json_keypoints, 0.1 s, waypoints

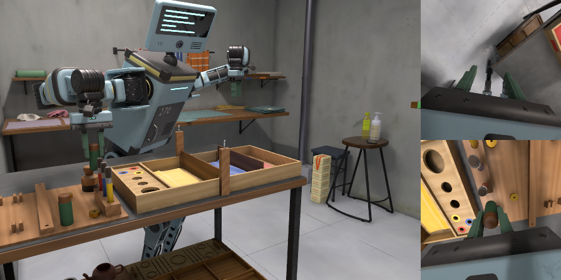R 247 -677 143, 0 -1 -100, -59 -81 1, 29. L 402 165 259, 0 0 -100, -2 -100 0, 60. Base. Camera 927 -1371 377, -39 90 -21, 92 40 -1
{"right": {"points": [246.7, -675.3, 262.6, 261.4, -656.7, 142.4, 232.6, -696.4, 142.7]}, "left": {"points": [402.1, 165.0, 378.7, 401.5, 124.6, 258.8, 402.8, 204.7, 258.5]}, "base": [0.0, 0.0, 0.000]}

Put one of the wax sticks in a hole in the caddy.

{"right": {"points": [291.9, -623.0, 259.7, 307.0, -605.6, 139.7, 280.3, -642.5, 139.7]}, "left": {"points": [403.2, 164.9, 377.0, 402.2, 124.7, 257.1, 403.5, 204.8, 256.9]}, "base": [-0.6, 0.1, 0.000]}
